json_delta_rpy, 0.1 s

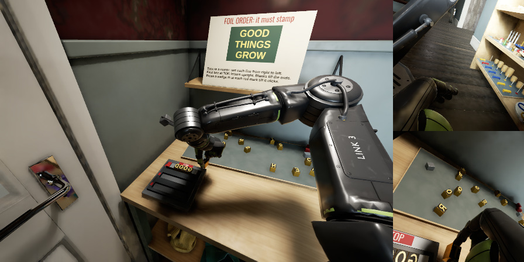R 448 -243 936, 0 0 -100, 45 -89 0, 9, tips 15 30 124, 17 63 126, 7 45 63, -10 43 56, -22 42 51. L -62 380 401, -65 52 -56, 66 75 -7, 96, tips 15 12 123, 21 -106 124, 4 -106 125, -13 -107 122, -28 -104 102. Base. Head -26 31. Camera 102 -40 1297, 77 -38 -51, -44 -90 0

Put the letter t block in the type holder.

{"right": {"position": {"x": -3.2, "y": 16.5, "z": -1.8}, "rotation": {"roll": 0.0, "pitch": 0.3, "yaw": 3.6}, "grip": 0.00}}
